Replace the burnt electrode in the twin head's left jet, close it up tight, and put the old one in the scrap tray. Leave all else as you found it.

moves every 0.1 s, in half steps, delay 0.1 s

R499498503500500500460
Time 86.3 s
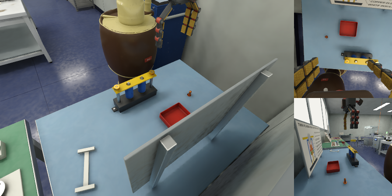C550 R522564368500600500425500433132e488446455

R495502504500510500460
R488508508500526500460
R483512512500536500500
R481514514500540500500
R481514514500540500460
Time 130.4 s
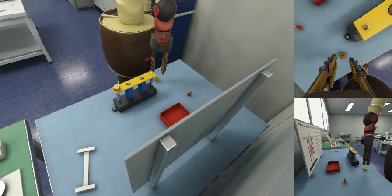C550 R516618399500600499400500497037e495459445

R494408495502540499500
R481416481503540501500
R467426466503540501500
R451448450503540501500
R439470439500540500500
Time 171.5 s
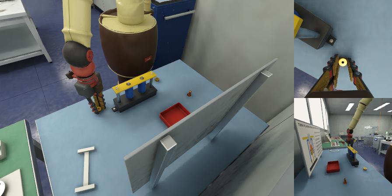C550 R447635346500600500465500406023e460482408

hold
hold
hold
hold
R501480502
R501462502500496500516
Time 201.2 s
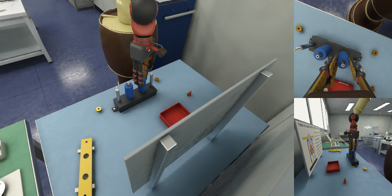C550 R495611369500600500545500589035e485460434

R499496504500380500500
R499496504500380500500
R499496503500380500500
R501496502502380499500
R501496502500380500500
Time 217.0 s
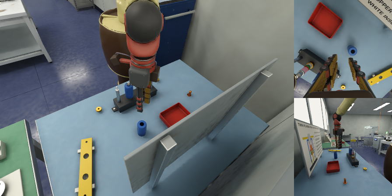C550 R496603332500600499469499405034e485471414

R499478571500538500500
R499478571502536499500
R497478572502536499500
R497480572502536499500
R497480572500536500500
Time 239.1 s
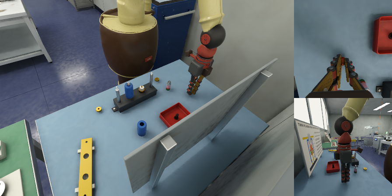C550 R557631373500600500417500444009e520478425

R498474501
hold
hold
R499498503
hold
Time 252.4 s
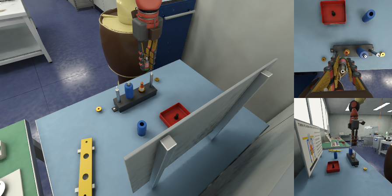C550 R498594370501600500417501444020e484453445

R491564499
R499550503
R499532504
R499514504
R499504504
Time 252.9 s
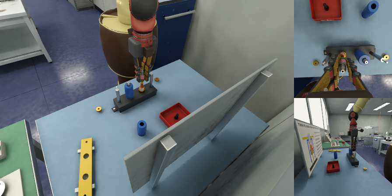C550 R495608369500600500417500444020e485458436

hold
hold
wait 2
R501496504
hold
hold
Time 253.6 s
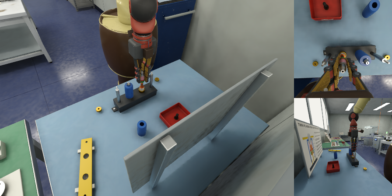C550 R495609369500600500417500444020e485459435

hold
R501506504
R501514504
R501520504
R500520500
R499520503
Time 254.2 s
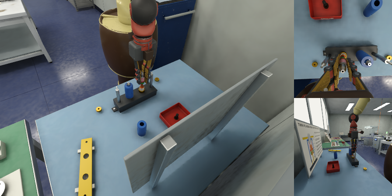C550 R495611369500600500417500444020e485460433

R499522503
R501520502
R501518504
R501510504
hold
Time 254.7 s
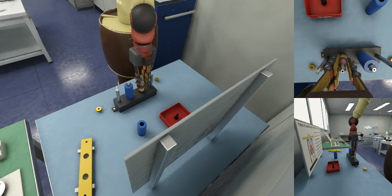C550 R495617369500600500417500444020e486463429

hold
R501500502500500500514
hold
hold
hold
hold
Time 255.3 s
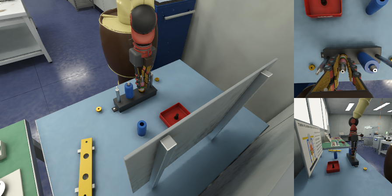C550 R495618369500600500417500444020e486463429

hold
hold
R499496504
hold
hold
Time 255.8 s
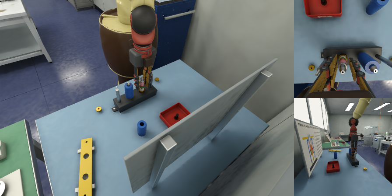C550 R495618369500600500417500444034e486464429

hold
R499480503
R499462503500498500515
R501434502498484501500
R501418502500470500500
R501416496500460500500
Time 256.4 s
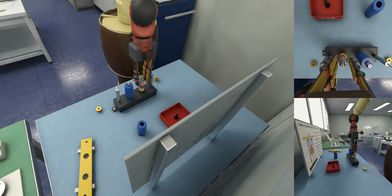C550 R495610369500600499421499438036e485460433

R500428485502458499500
R501456456502458499500
R502482426500460500500
R502504405500460500500
R503512396500460500500
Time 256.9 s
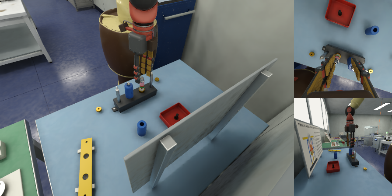C550 R496598359500600500448500415049e484457436

R502516397500458500500
R502518399498458501500
R502522399498460501500
R503528403498460501500
R503540415497460499500
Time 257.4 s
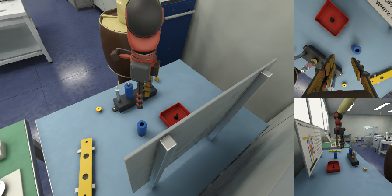C550 R496603332500600501481501402049e486469416

R503550434496462499500
R501548462496476499500
R502538485
R500520500
hold
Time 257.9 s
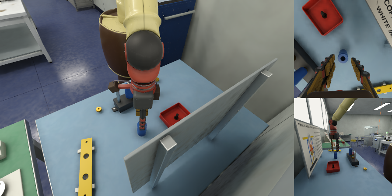C550 R496615319500600501503501400049e486481403

R499496503498500501500
hold
hold
R501508502
R501518504
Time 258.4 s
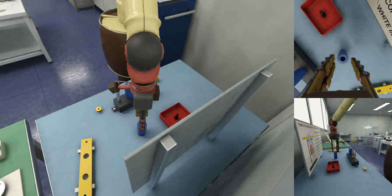C550 R496615319500600500503500400049e487482403

R501528504
R501528502500500500500
R499524503
R499514503
R499504503
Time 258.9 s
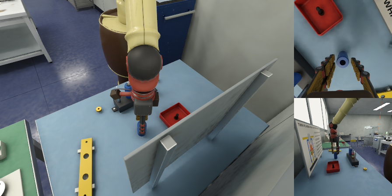C550 R496622319500600500503500400049e487486400

hold
R501498504500500500477
hold
hold
hold
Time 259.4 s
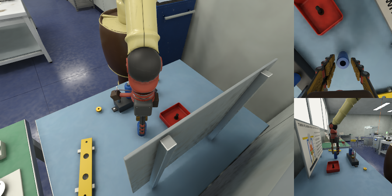C550 R496623319500600500503500400046e487487400

hold
hold
hold
hold
hold
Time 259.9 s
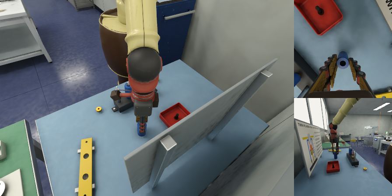C550 R496623319500600500503500400035e487487400

hold
R499488503
R499478503
R499468503
R501464504
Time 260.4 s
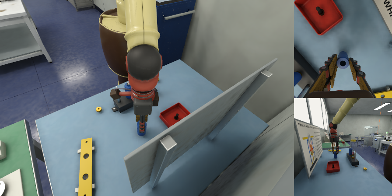C550 R496621319500600500503500400035e487486400

R501466502
R501472502
hold
hold
hold
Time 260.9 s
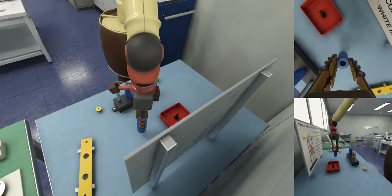C550 R496616319500600500503500400035e487482403

hold
R500478506
R499460511498498501500
R499434525498488501500
R499422544500476500500
R500420567502470499500
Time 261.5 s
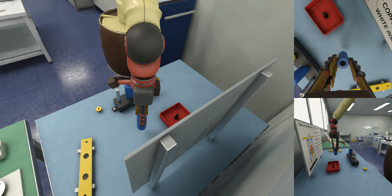C550 R496610321500600499506499400035e486478406

R499428584502468499500
R498436595502468499500
R499440597502468499500
R498444601503468501500
R498448601503468501500
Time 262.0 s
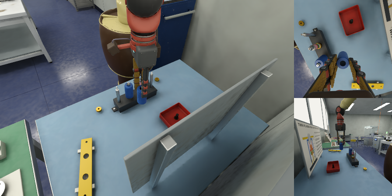C550 R496594339500600499529499404035e484461426

R498450601503468501500
R497460599502468499500
R499486584502468499500
R499512565502470499500
R501528537503480501500
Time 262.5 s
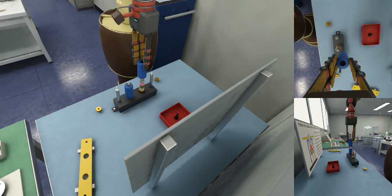C550 R495583365500600498557499418035e482450448

R500526515
R499516504
hold
hold
hold
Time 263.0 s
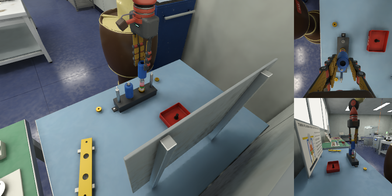C550 R496589369500600500564500423035e483451448

hold
R501506502
R501514504
R499520504
R499520503
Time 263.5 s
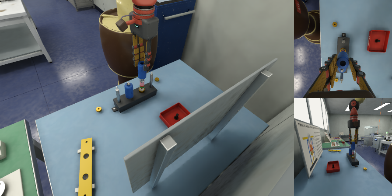C550 R496590369500600500564500423035e483452447

R499522503
R501522502
R501530502
R501540502
R499548504
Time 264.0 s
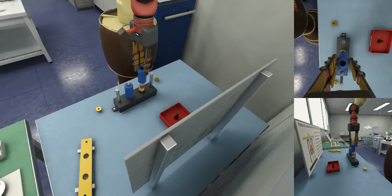C550 R496597369500600500564500423035e484454443

R499544504
R499534504
R499526504
R501520502
R501518502
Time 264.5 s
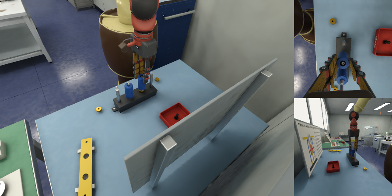C550 R496608369500600500564500423035e485458436

R501510502
hold
hold
R501502504499546498500
R501502502499592498500
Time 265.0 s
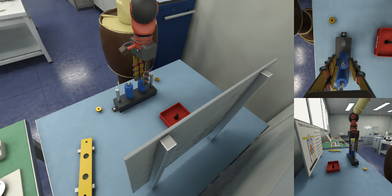C550 R495610369500600500564500423035e485460435

R501502502499618498500
R501502502499620498500
R501502502500622500500
R501502502500622500500
R501502502498622501500
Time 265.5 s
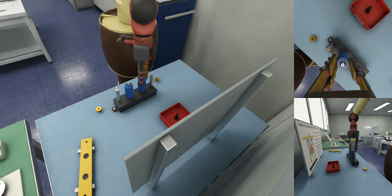C550 R495610369500600500478500402035e485460434

R501502502498622501500
R501502502498622501500
R501502502498622501500
R499502503498622501500
R499502503498622501500
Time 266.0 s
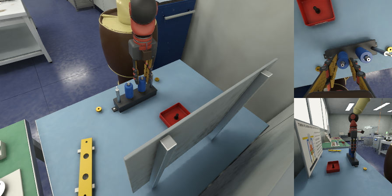C550 R495610369500600500405500470035e485460434

R499502503498622501500
R499502504498622501500
R499502504498622501500
R501502504500622500500
R501502504500622500500
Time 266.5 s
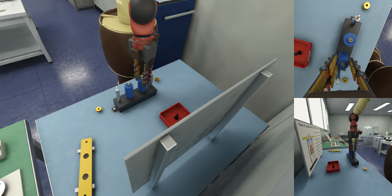C550 R495610369500600500426500568035e485460434

R501502504500622500500
R501500504500622500500
R501500504500622500500
R501500504500620500500
R501498504500620500500
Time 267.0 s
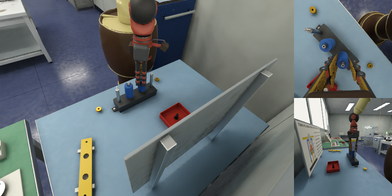C550 R495610369500600500522500598035e485460435

R501498504500622500500
R501498504500614500514
R501498504500574500509
R501496504500532500500
hold
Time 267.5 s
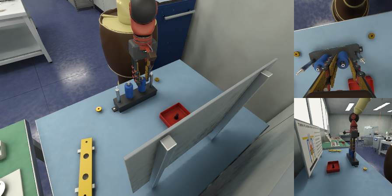C550 R495610369500600500591500541035e485460435

Re504498486
hold
R499498503500492500500
R498498501500452500500
R500496500500410500500
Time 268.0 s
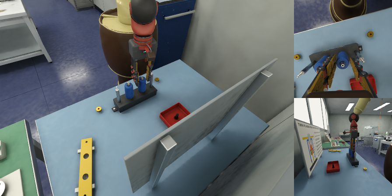C550 R495611369500600500592500539044e485459434

R501496502500386500500
R501496502500380500500
R499496504500380500500
R501496502500380500500
R501496502500380500500
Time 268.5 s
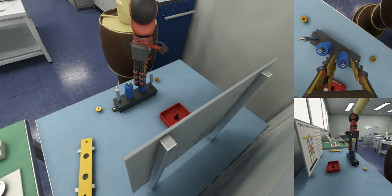C550 R495611369500600500535500594044e485459434

R501498502500380500500
R499498503500380500500
R499498504500380500500
R499496504500380500500
R501496504500380500500
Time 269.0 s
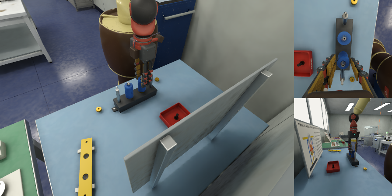C550 R495611369500600500429500571044e485460434

R501496502500380500500
R501496502500380500500
R499496503500380500500
R499496503500380500500
R499498503500380500500
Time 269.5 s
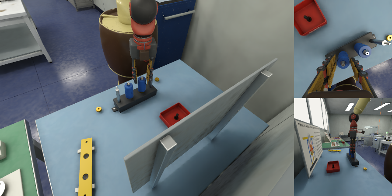C550 R495610369500600500403500474044e485459434

R501498502500380500500
R501498502500380500500
R501496502500380500500
R501496502500380500500
R501496502498380501500
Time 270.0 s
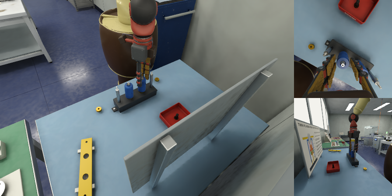C550 R495611369500600500474500404044e485460434

R501496504498380501500
R499496504500382500500
R499496504500382500500
R499498503500380500500
R501498502500380500500
